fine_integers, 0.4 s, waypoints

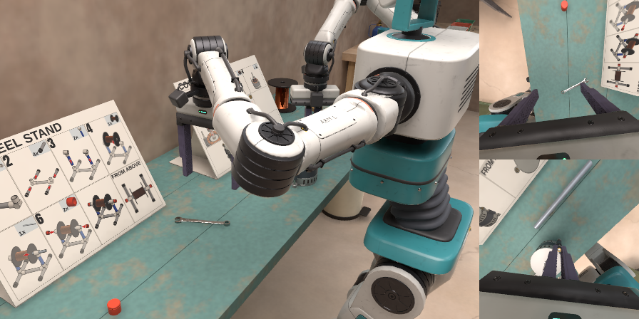R 314 -60 98, 0 0 -100, -80 -60 0, 9. L 330 381 178, 0 0 -100, 99 13 0, 108. Base. Camera -172 991 618, 51 -73 -45, -82 -58 0
31393,-6032,9821,-28030,14119,55,940,33003,38067,17799,20723,23596,5,10849,0,0,0

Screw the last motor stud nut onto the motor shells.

31397,-6028,9820,-28247,13680,54,1540,32982,38074,17771,20718,23610,16,10849,-2,1,1
